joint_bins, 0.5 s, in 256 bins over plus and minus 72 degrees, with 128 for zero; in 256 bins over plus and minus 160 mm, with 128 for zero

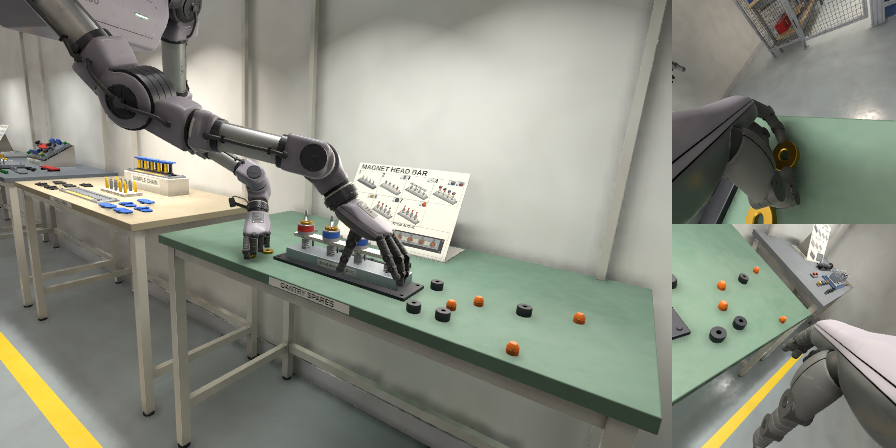R joints 32 -16 47 157 44 -164, 623 8 983, 0 0 -100, 100 0 0, 96, tips 15 -12 123, 26 105 124, 5 106 125, -16 106 122, -40 102 103. L joints -28 23 94 63 -55 -84, 205 305 859, 0 0 -100, -42 91 0, 18, tips 15 -23 108, 23 -68 109, 5 -44 70, -11 -40 62, -27 -38 56. Torso joints 717. Base. Camera 756 -685 1235, -28 93 -23, 95 30 5

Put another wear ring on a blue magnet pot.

128 128 128 128 128 128 255 128 128 128 128 128 128 128 128 128 128 128 128 128 128 128 113 150 169 126 127 165 7 129 127 127 128 130 128 128 128 125 128 127 125 128 128 126 128 128 128 128
